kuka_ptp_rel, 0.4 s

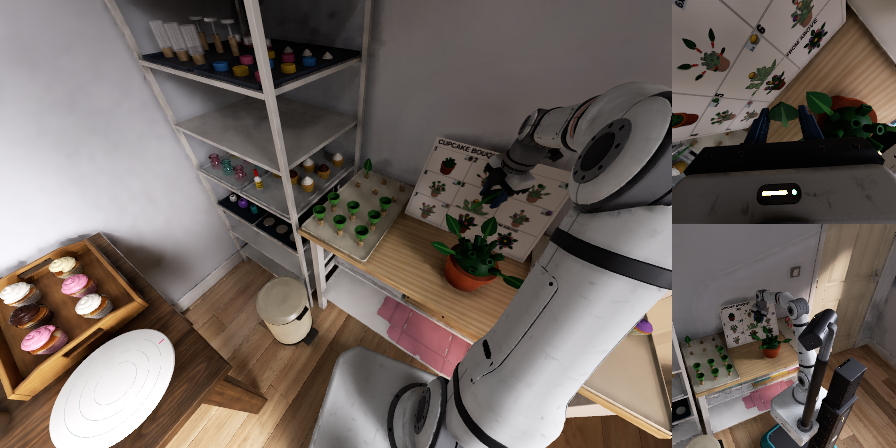R joints 8 22 92 2 58 -131, 628 -76 207, 16 0 -99, -83 -54 -13, 41. Torso joints 391. Base. Camera -2 177 641, 64 23 -74, 34 -94 0

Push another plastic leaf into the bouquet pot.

PTP_REL {A1 12.62, A2 0.22, A3 2.17, A4 6.19, A5 8.33, A6 -4.89}
GRIP(30.9)
